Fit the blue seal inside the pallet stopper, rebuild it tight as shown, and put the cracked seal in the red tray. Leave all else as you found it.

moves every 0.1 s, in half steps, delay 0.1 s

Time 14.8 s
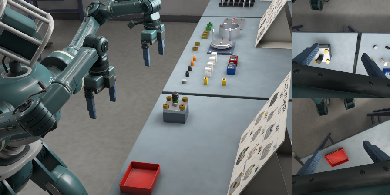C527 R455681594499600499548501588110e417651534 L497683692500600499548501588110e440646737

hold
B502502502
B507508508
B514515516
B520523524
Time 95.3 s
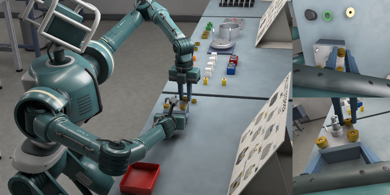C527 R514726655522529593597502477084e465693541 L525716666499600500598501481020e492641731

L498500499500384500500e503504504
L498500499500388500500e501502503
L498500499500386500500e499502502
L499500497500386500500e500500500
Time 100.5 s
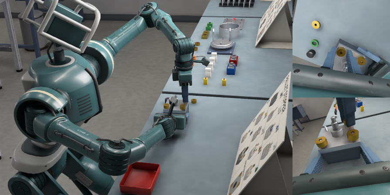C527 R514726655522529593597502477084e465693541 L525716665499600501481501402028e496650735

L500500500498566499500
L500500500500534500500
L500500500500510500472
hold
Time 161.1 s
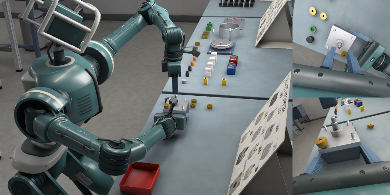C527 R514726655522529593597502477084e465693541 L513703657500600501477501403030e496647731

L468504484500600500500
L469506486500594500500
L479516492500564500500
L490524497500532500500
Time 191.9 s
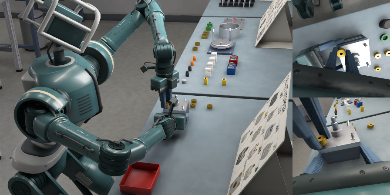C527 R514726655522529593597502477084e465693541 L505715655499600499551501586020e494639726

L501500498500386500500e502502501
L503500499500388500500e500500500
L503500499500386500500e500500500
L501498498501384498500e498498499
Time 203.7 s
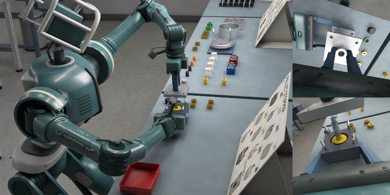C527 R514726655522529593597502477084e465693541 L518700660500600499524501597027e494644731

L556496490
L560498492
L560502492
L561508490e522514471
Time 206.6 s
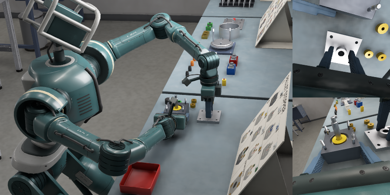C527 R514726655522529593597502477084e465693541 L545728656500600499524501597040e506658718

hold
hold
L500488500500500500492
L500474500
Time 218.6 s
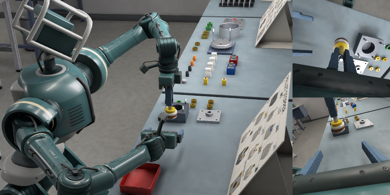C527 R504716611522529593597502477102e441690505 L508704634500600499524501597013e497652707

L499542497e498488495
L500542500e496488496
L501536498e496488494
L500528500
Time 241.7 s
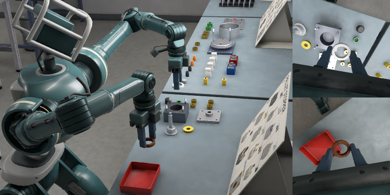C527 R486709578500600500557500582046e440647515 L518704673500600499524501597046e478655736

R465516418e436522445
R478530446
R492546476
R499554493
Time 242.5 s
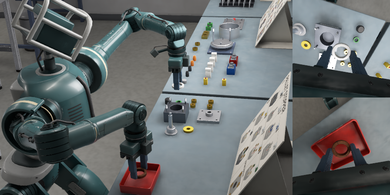C527 R480725562499600499557501582046e433657505 L518704673500600499524501597046e478655736

R499516502
R499510502
R500506500e501496503
R503504499
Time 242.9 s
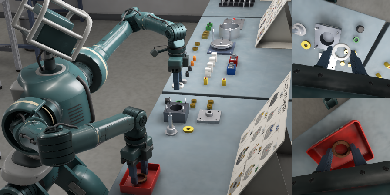C527 R480729563499600499557501582046e434657505 L518704673500600499524501597046e478655735

hold
R500500500
hold
R500500500500500500514
R500500500500500500512
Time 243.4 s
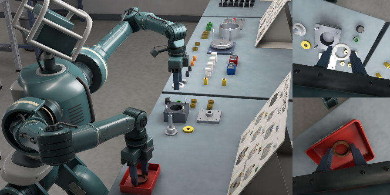C527 R481729562499600499557501582046e434657505 L518704673500600499524501597046e478655735

hold
hold
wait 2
R500490500
R500478500500500500505
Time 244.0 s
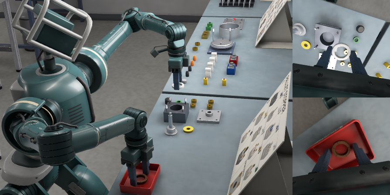C527 R481729562499600499557501582058e434657505 L518704673500600499524501597046e478655735

R500464500
R502454496500500500497
R505450489
R514454480
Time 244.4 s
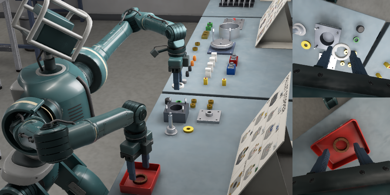C527 R481720562499600499557501582060e431654505 L518704673500600499524501597046e478655735

R533472456e490496497
R549492433
R556504421
R555506418
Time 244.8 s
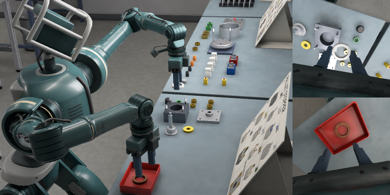C527 R489715551499600500557501582060e429656504 L518704673500600499524501597046e478655735

R554504420
R554504420e512506504
R555506422
R556504425
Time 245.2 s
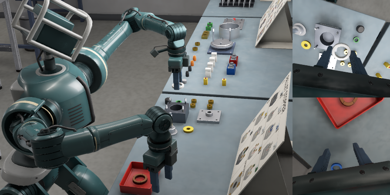C527 R501716533499600500557501582060e432658504 L518704673500600499524501597046e478655735

R557506423
R555510427
R539522446
R523532469
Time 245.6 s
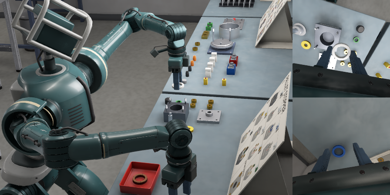C527 R513718516499600500557501582060e438662507 L518704673500600499524501597046e478655735

R512534486
R505532494
R501530498
R500530500
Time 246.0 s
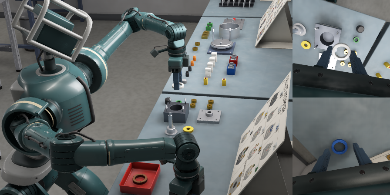C527 R515726513499600499557501582060e440665507 L518704673500600499524501597046e478655735

R500524500
R500516500
hold
hold
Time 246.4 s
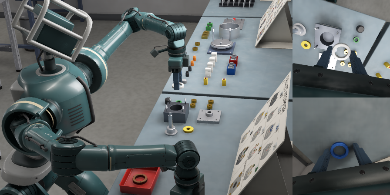C527 R515730513499600499557501582060e440667506 L518704673500600499524501597046e478655735

hold
R499500493500500500494
R499500488
R500502491
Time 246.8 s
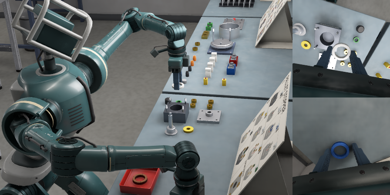C527 R515730512499600499557501582054e440667506 L518704673500600499524501597046e478655735

hold
R500500500
R500500500500498500460
R500500500500500500460
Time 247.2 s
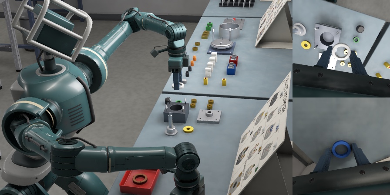C527 R515730512499600499556501583046e440667506 L518704673500600499524501597046e478655735

R500500500500500500460
R500500500500500500490
R500500500500500500490
R500500500500500500490
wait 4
R500492500
R501480498e500484504
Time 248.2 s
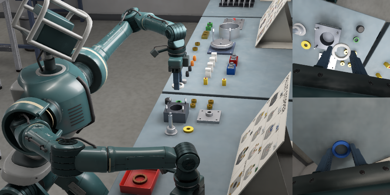C527 R515730511499600499557501582045e440667506 L518704673500600499524501597046e478655735

R501468498
R500462500
R500460500
R499460506
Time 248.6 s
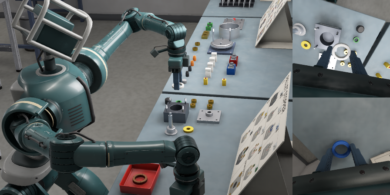C527 R515723511499600499557501582045e439663507 L518704673500600499524501597046e478655735

R498462535
R496466565
R496474588
R494482600
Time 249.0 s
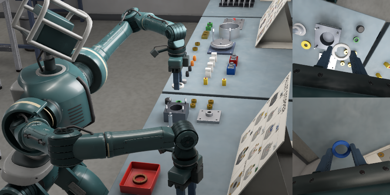C527 R514715521500600499557501582045e440659509 L518704673500600499524501597046e478655735

R491488606e518476522
R492488604
R491486606
R492484608
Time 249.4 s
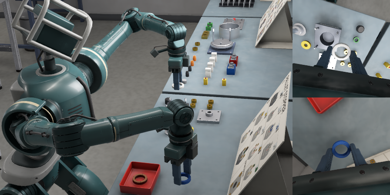C527 R513712544499600499557501582045e444654514 L518704673500600499524501597046e478655735

R493484606
R494484605e533476546
R497486604
R499486605
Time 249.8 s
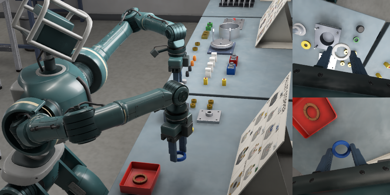C527 R511708568499600499557501582045e452649524 L518704673500600499524501597046e478655735

R498488606
R496488606
R495488603e529482571
R495486603
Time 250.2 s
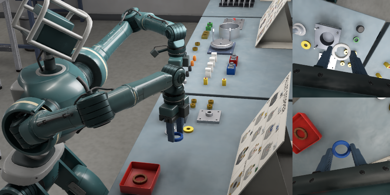C527 R511706591499600499557501582045e460646539 L518704673500600499524501597046e478655735

R495488603
R496490601
R496494592
R494498582
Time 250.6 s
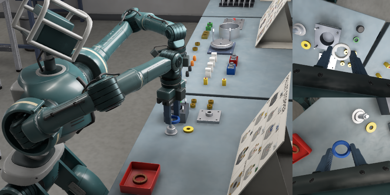C527 R510703614499600499557501582045e465645556 L518704673500600499524501597046e478655735

R494500578
R495504572e507500562
R494520551
R495534527
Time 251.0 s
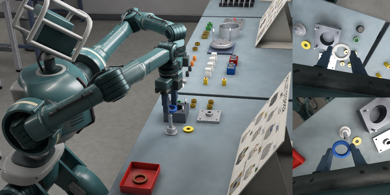C527 R509704630499600499557501582045e467646568 L518704673500600499524501597046e478655735

R499538511
R501534503
R500532500
R499532497
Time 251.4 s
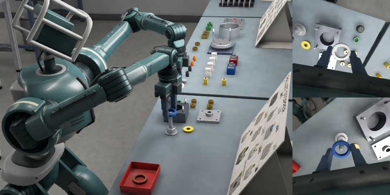C527 R508712633499600499557501582045e469649569 L518704673500600499524501597046e478655735

R498530499
R500530500
R500530500
R500528500
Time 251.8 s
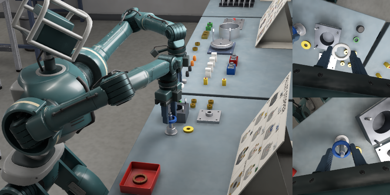C527 R508719632499600499557501582045e470652568 L518704673500600499524501597046e478655735

R500522500
R501516503
R501510503
hold
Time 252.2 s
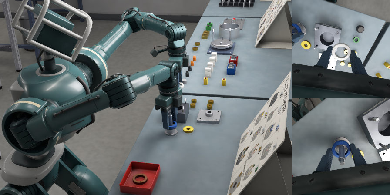C527 R508723633499600499557501582045e471654569 L518704673500600499524501597046e478655735

hold
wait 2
R501502498
R501504498
R500506500
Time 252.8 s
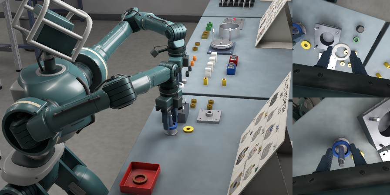C527 R509724633499600499557501582045e471655568 L518704673500600499524501597046e478655735

R500506500
R500506500
R500506500
R501508498
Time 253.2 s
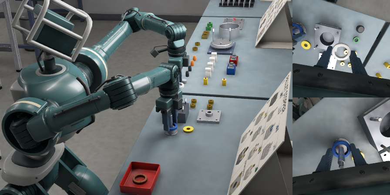C527 R509725633499600499557501582045e471655568 L518704673500600499524501597046e478655735

R501508498
R500508500
R500508500
R499510502
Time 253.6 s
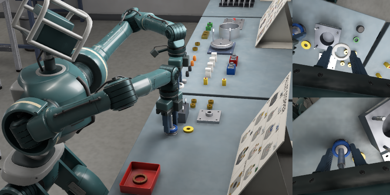C527 R509727632499600499557501582045e471656568 L518704673500600499524501597046e478655735

R500510500
R500508500
R500504500
R500504500
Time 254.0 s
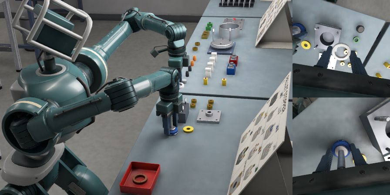C527 R509729632499600499557501582045e472657569 L518704673500600499524501597046e478655735

hold
hold
R500502500500500500514
R500502500500500500513
hold
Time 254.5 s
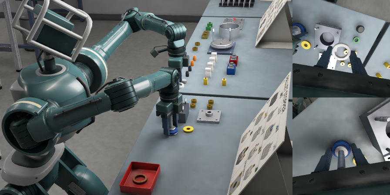C527 R509729632499600499557501582058e472657568 L518704673500600499524501597046e478655735

hold
R500500500
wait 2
R500492500
R500482500
R500470500e494480504
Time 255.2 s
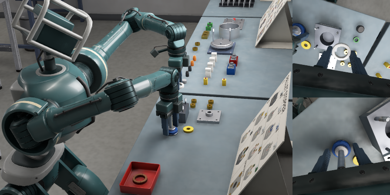C527 R509727632499600499557501582058e471656568 L518704673500600499524501597046e478655735

R500464500
R500456500
R500450500
R500444500
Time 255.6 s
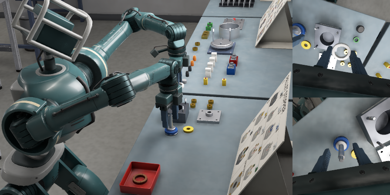C527 R509718632499600500557501582058e470651568 L518704673500600499524501597046e478655735

R501440498
R499438488501504503500
R497444476504508506500
R487468455509514513500
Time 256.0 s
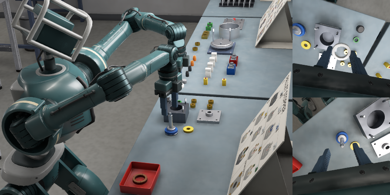C527 R508705630497600501559501581058e467647566 L518704673500600499524501597046e478655735

R479490436513522518500
R476498427517526520500e485506410
R476500427517524520540
R477502430518524518540
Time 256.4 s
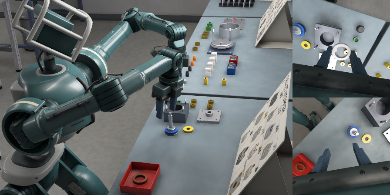C527 R503703615485598514572501569059e464648547 L517704673500600499524501597046e478656735

R479504436518526518540
R484506456519524516537
R490508479521524515500 L499500497
R496510494521524515500 L496500485
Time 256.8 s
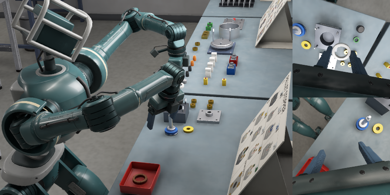C527 R500704605478592533584501554095e459654532 L517704673500600499524501597046e478655735

R497512501522524514500e489524468 L490498466
R498514504523524512500 L487496446
R499514506523524512500 L485498432
R501514507524524510500 L483500427e532474451
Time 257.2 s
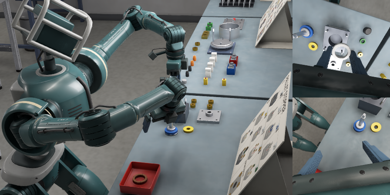C527 R499707606477582552593502538105e457660524 L515704662500600499524501597046e482650728

R501514507525524508500 L482500424
R503512508525524508500 L482498424
R504512509526524506500 L482498424
R506512510525524504500 L482498424e524480438
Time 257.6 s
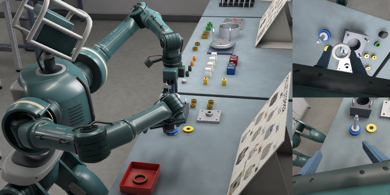C527 R500710607484569571598502520105e453668517 L511703645500600499524501597046e488644716

R507512508525524504500 L482502428
R505512507525524504500 L488520449
R505512507526526502500 L495534470
R507510508527526500500 L497540487
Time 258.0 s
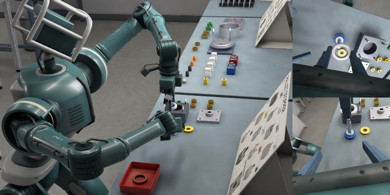C527 R501713609498554584600502501105e448676510 L508707633500600499524501597046e492642705

R506510505528524498500 L497538496
R506510505526524497500 L497534501
R506510505524522497500 L499532502
R504508504520518497500 L502530501e510516498
